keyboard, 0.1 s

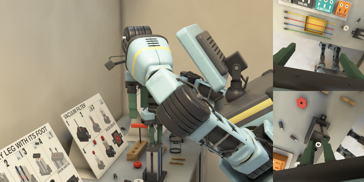R 69 523 1492, -1 100 0, 93 1 36, 21. L 2 294 1118, 0 100 1, 27 -1 96, 110. Base. Camera 679, 0 21 98, 100 2 0

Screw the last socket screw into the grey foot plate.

R> q13
